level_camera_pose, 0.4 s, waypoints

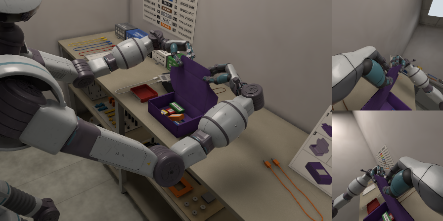R 222 582 1127, -79 37 48, 34 -38 86, 12, tips 22 40 153, 30 75 155, 6 69 154. L 126 583 1266, 20 37 -91, -93 37 -5, 12, tips 22 -36 154, 30 -70 155, 6 -67 154. Base. Camera 1697, 3 57 82, 100 -6 0
R556646532421537548534462586012t500500500i500500500m500500500 L532646566520537409407537495012t500500500i500500500m500500500 B500500500

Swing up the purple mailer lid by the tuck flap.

R555648531432547556521439576000t501520493i499486495m500493497 L531648566531546417421561505000t501471490i499521491m500506495
